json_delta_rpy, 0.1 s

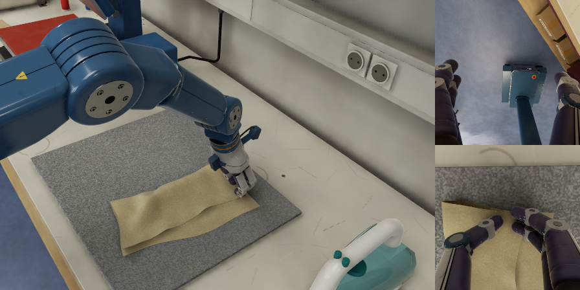R 583 -635 30, 24 -19 -95, -67 -74 -2, 10, tips 0 -14 145, 12 12 146, -12 13 146. L 659 226 189, 0 0 -100, 0 -100 0, 126, tips 0 75 145, 12 -74 147, -12 -74 147. Camera -125 -659 698, 78 8 -62, 14 -99 5

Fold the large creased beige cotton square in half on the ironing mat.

{"right": {"position": {"x": -1.1, "y": -4.4, "z": 1.0}, "grip": 0.10}}
